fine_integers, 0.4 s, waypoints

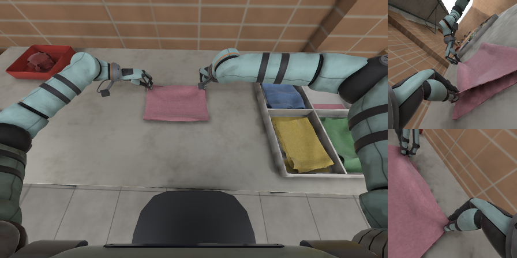R 614 -40 39, 7 6 -100, 94 34 9, 0, tips 12 32 106, 17 43 106, 5 42 107. L 607 189 41, 15 -40 -91, -22 88 -42, 0, tips 9 -38 105, 18 -40 105, 1 -41 106. Base. Head 0 49. Camera 191 1 451, 46 0 -89, 0 -100 0
61376,-3954,3932,17868,25518,1419,0,1183,3229,10620,1677,4277,10561,525,4181,10653,60694,18850,4140,-3816,29478,-6440,0,899,-3802,10469,1813,-4009,10486,125,-4147,10646,0,0,0,3,8493

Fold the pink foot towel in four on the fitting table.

62660,-4192,2695,17871,25687,1537,0,1433,5579,9770,1651,2924,9962,427,3425,10200,61595,19075,2881,-4005,29858,-6579,0,1448,-5649,9711,1589,-2833,9943,357,-3469,10198,0,0,0,-2,8494
